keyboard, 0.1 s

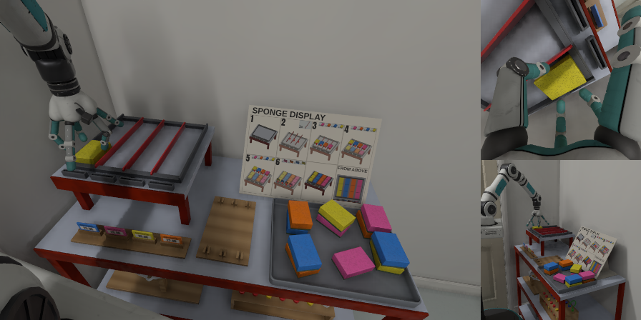R -401 387 535, 0 100 0, -99 0 14, 70, tips 0 -43 146, 110 -36 131, 25 35 147, -25 34 146, -105 -34 136. Base. Camera 596, 3 62 78, 100 -5 0

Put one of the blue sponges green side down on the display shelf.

> d14 r2 s5 z6 thumb 0 -2 0 middle 1 2 0 ring -2 2 0 little -2 -1 -2
